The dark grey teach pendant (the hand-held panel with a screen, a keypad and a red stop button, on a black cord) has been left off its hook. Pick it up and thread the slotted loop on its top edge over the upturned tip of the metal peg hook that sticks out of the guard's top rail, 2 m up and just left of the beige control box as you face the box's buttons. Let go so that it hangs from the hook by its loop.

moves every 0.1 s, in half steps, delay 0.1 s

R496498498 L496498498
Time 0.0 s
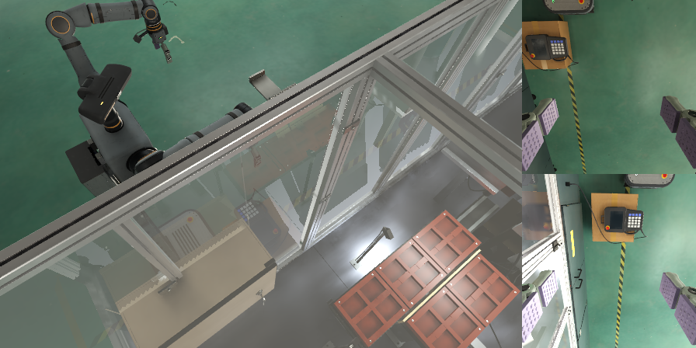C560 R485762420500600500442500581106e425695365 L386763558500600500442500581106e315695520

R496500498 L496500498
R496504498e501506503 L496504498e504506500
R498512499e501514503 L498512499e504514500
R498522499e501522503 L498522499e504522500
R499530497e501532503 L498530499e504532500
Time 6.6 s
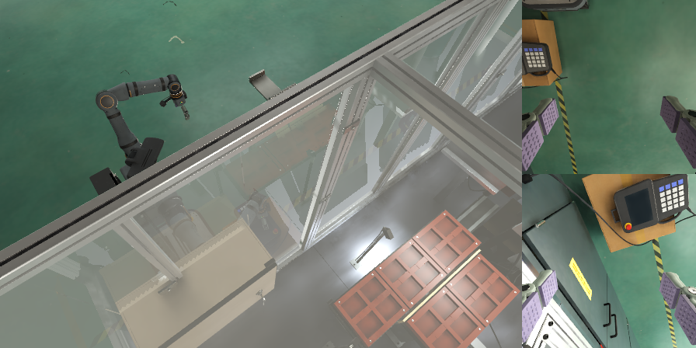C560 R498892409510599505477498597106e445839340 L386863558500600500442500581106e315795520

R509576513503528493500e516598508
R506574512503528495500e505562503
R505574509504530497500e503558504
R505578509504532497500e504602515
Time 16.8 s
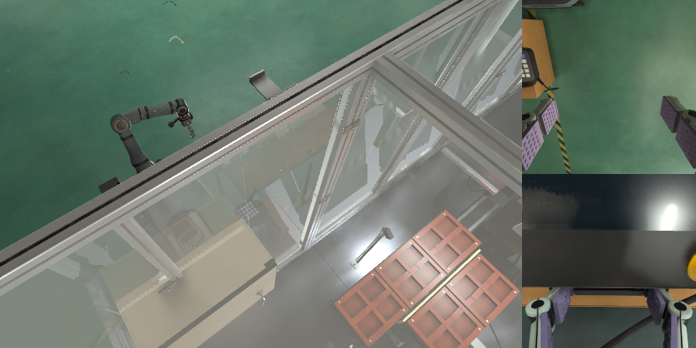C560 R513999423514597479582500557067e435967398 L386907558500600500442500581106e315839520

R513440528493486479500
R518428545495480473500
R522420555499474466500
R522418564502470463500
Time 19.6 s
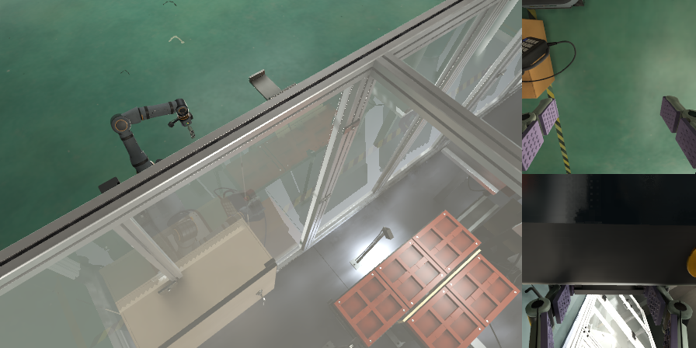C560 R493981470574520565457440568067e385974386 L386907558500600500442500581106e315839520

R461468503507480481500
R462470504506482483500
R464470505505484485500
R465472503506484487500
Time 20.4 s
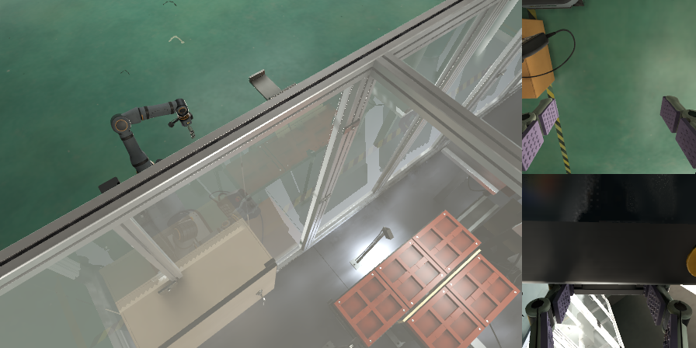C560 R481974471564504577437445555067e380971379 L386907558500600500442500581106e315839520

R458476504508480488500
R454476504509478486500
R447474503511474486500
R437470503512470484500
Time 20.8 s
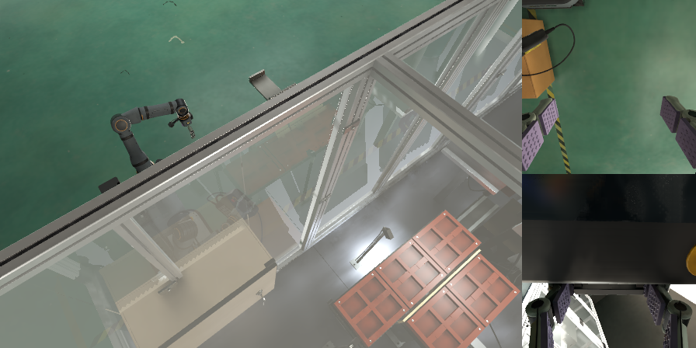C560 R475971472556496583427450547067e378970376 L386907558500600500442500581106e315839520

R427466500514466480500
R419466498515464478500
R411466495515462478500
R408466493515464478500
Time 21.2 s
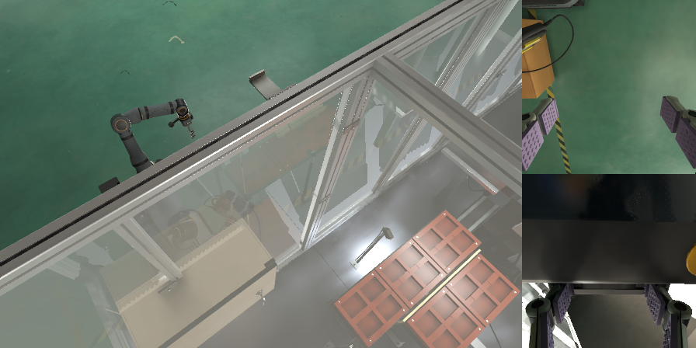C560 R464967472540486591415458531067e378968370 L386907558500600500442500581106e315839520

R409462491513466477500
R433446492509476478500
R461432494505484480500
R484426497501492474500
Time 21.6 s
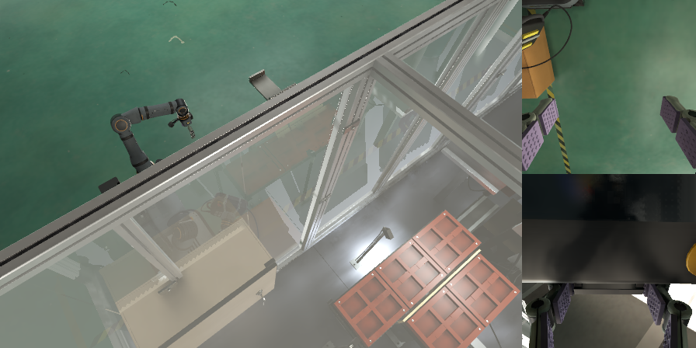C560 R452962471523478595406470516067e377965365 L386907558500600500442500581106e315839520

R494428499500496469500
R500426500499498462500
R501422498498500459500
R501422498499500466500
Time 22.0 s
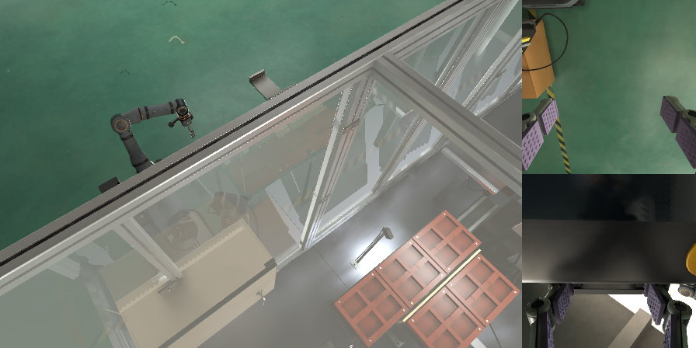C560 R451952471516477596402488513067e384964359 L386907558500600500442500581106e315839520

R501428498499500475500
R498446499
hold
hold
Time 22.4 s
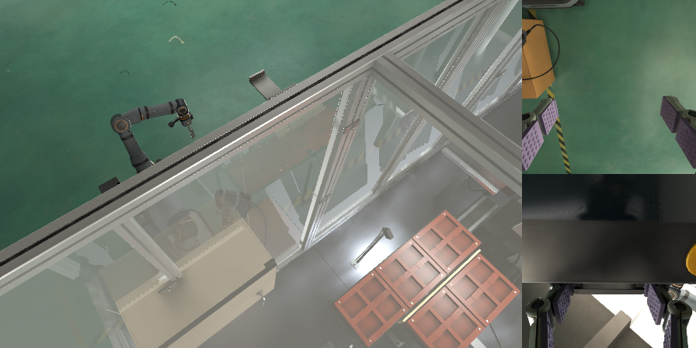C560 R451943471512478597401502513067e395960351 L386907558500600500442500581106e315839520

hold
R498492499503500499500
hold
hold
R498490499503500499500 L498494499
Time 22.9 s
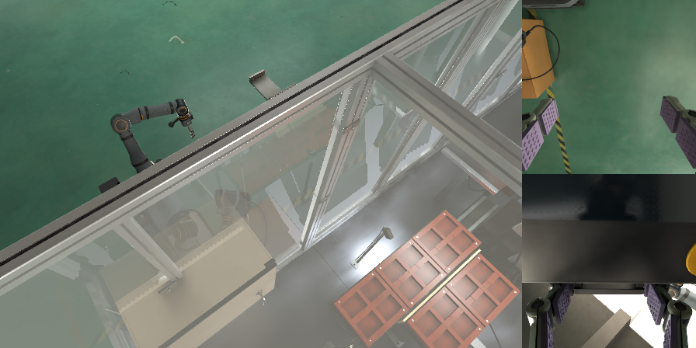C560 R451942471513477596401502513067e396960350 L386907558500600500442500581106e315839520

R500484500e500494504 L498488499e503490499
R498474499e500486504 L498478499e502482501
R498464499e497474505 L496470498e502470501
R498456499503500499500e497464505 L496460498e502460501
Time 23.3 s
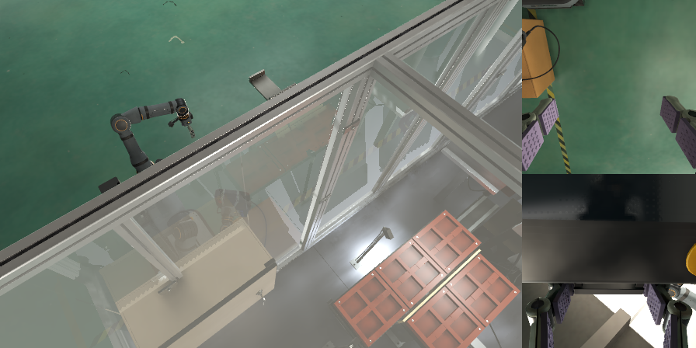C560 R451940471513476596401502513067e396959350 L386905558500600500442500581106e315838520

R498448499e497454505 L497452496e502452501
R498438499e501448503 L499442497e503444499
R498430499e507442499 L499434497e504440497
R498424499e513438495 L498428499e505438494
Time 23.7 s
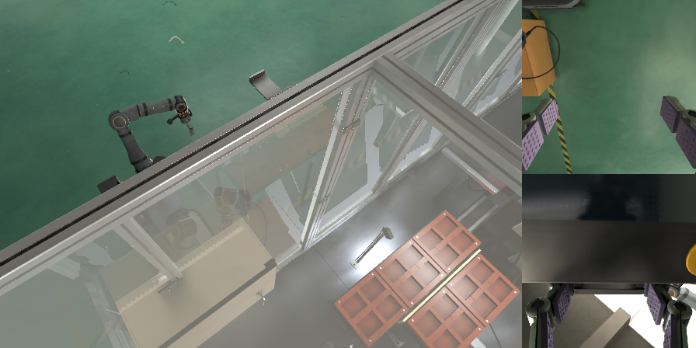C560 R451934471513476596401502513067e396953351 L386899558500600500442500581106e315831520

R498428499e508442497 L498432499e504440497
R498432499e504444502 L498436499e503442499
R498436499e498446504 L498440499e502442501
R498436499504500500500e498446504 L496440498e502442501
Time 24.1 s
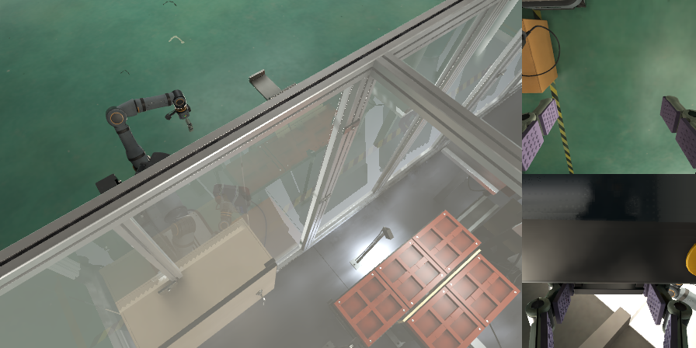C560 R451924471512477596401502513067e398943349 L386889558500600500442500581106e315822519

R498438499e497446505 L496442498e502444501
R498440499e497448505 L496444498e501444503
R498438499e501446503 L498442499e502444501
R498438499e501446503 L498444499e502444501
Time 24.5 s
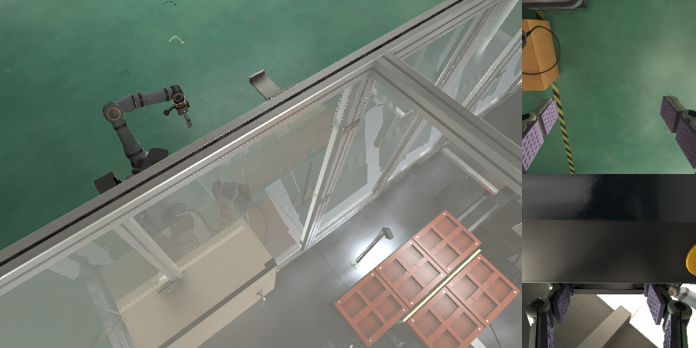C560 R451915471512476596401502513067e397935350 L386880558500600500442500581106e315814519

R498438499e501446503 L499442497e502444501
R498438499e498446504 L497444496e502444501
R498438499e498446504 L497444496e502444501
R498438499e498446504 L496442498e502444501
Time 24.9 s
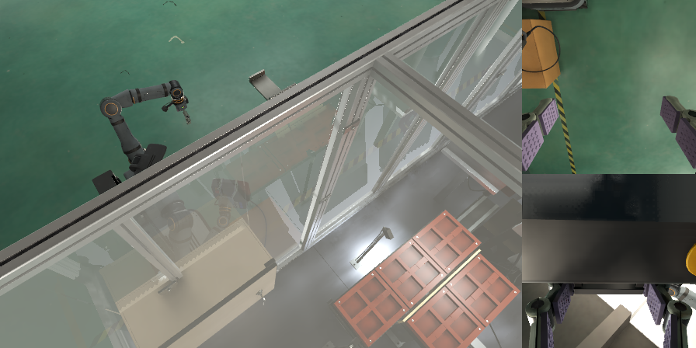C560 R451907471512476596401502513067e398926349 L386872558500600500442500581106e315805519

R498438499e498446504 L498442499e502444501
R498438499e498446504 L498442499e502444501
R498438499e498446504 L498442499e502442501
R498438499e497446505 L496442498e502442501
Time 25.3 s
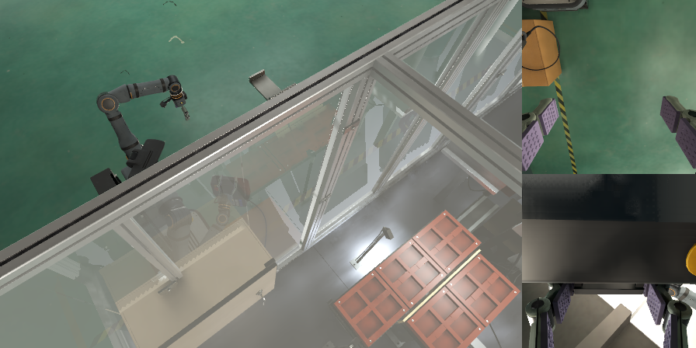C560 R451898471512476596401502513067e398918349 L386863558500600500442500581106e315797519

R498438499e497446505 L496442498e502442501
R496438498e497446505 L496442498e502442501
R496438498e497446505 L497442496e502442501
R496438498e496446505 L497444496e502442501
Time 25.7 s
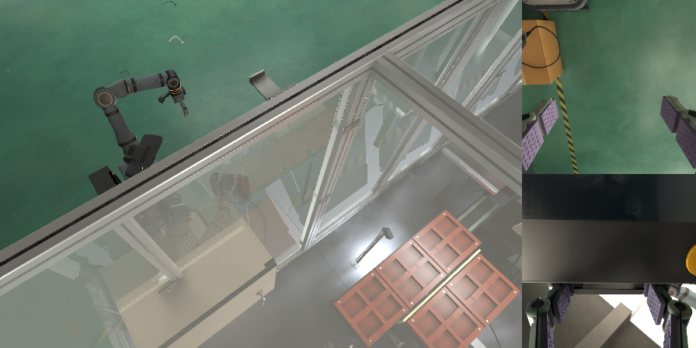C560 R451890471512476596401502513067e398909349 L386855558500600500442500581106e315788519

R498436499e500446504 L497440496e502442501
R498436499e500446504 L496442498e502442501
R498438499e497448505 L498442499e502444501
R498438499e498448504 L498442499e502444501
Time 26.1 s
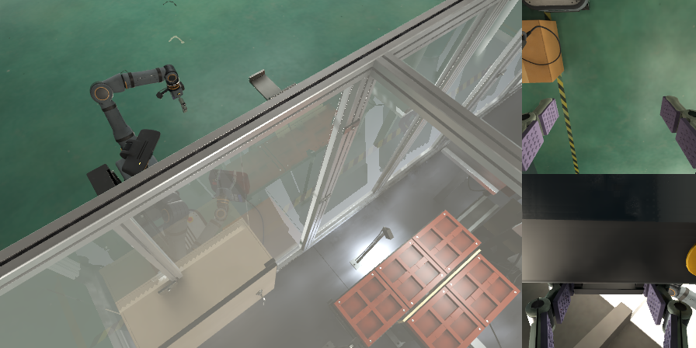C560 R451881471512476596401502513067e398901349 L386846558500600500442500581106e315780519

R498440499e497448505 L498444499e502444501
R498440499e497448505 L496444498e502444501
R498440499e497448505 L496444498e502444501
R496440498e497448505 L496444498e502444501
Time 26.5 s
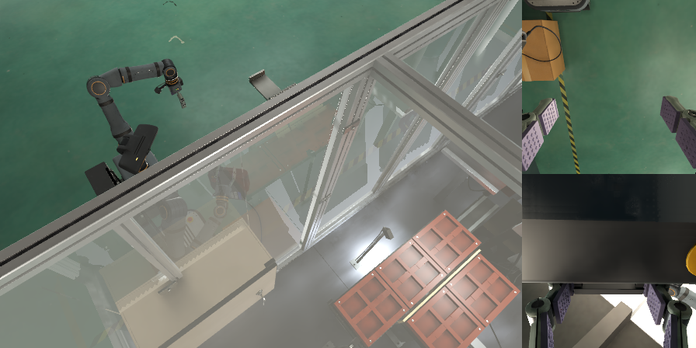C560 R451873471512476596401502513067e398892349 L386838558500600500442500581106e315771519

R496438498e498448504 L496442498e502444501
R496438498e498446504 L497442496e502444501
R498436499e500446504 L497440496e503442499
R498438499e497446505 L497442496e502442501
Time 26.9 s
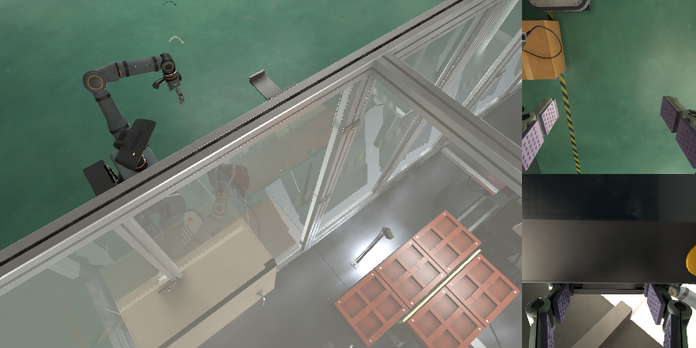C560 R451864471512476596401502513067e397884349 L386829558500600500442500581106e315763519

R498438499e497446505 L496442498e502442501
R498440499e495448506 L496444498e501444503
R496444498e491450509 L496450498e502446505
R496452498e488456512 L496458498e501450507
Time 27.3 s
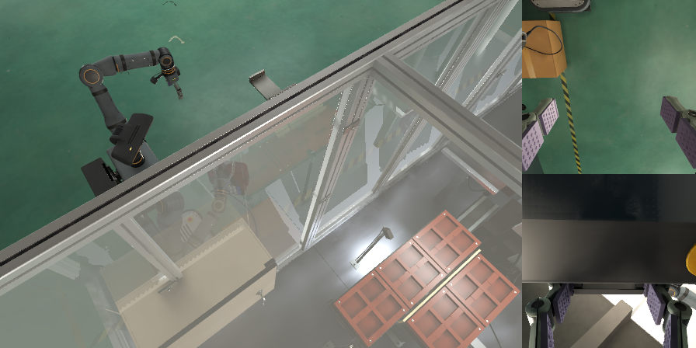C560 R451856471512476596401502513067e397875350 L386821558500600500442500581106e315754519

R496462498e488466512 L496468498e502460505
R498472499e491478509 L497476496e503472504
R498482499
R498488499
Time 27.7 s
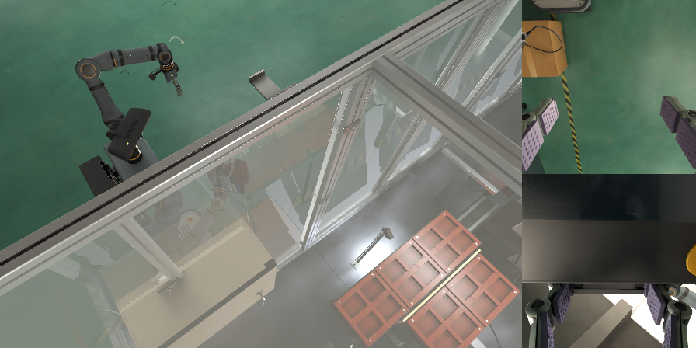C560 R451850471512476596401502513067e396869351 L386815558500600500442500581106e315748520

hold
L496496498
hold
hold
R505488503500502500500
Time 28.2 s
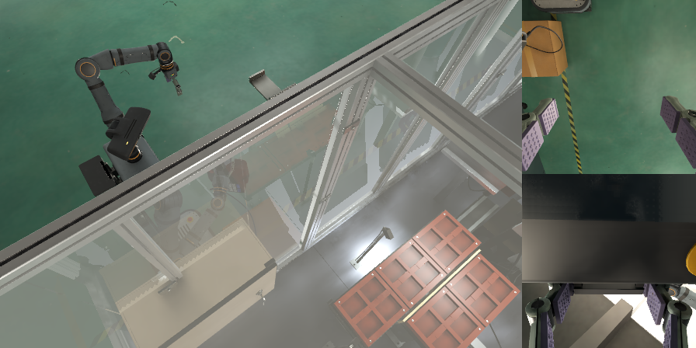C560 R451850471513476596401502513067e395869351 L386815558500600500442500581106e315747520

R517482506500504500500
R533472514500508500500
R546464520503512499500
R563454526505516498500
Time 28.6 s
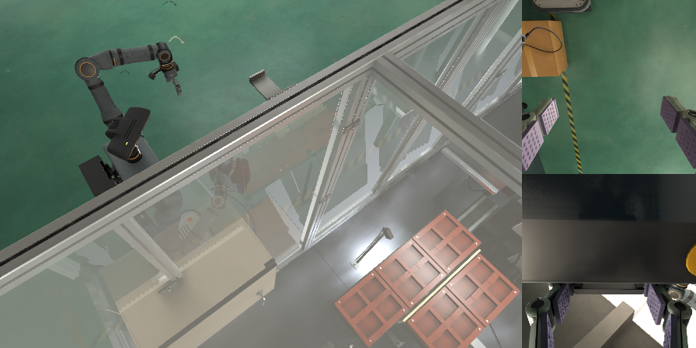C560 R454848472515478596401502515067e397869352 L386815558500600500442500581106e315747520

R572446530505518498500
R582438533505520498500
R587432531505522498500
R590426526505524498500
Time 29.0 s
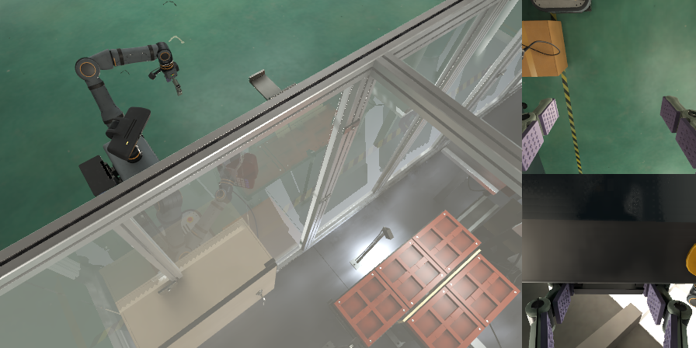C560 R465841477523477595403503524067e401875361 L386815558500600500442500581106e315747520

R591422519504526497500
R587418513504528497500
R586416506504528497500
R580412499506530496500
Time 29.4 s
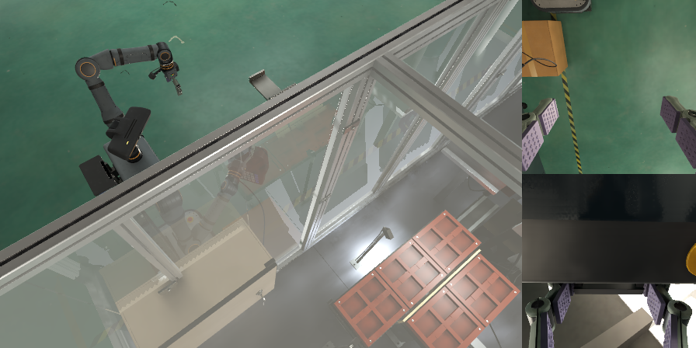C560 R479831481534477591407504536067e410880373 L387815558500600500442500581106e315747520

R577410493506532496500
R571406486506534496500
R566402479504536495500
R561392465506540496500
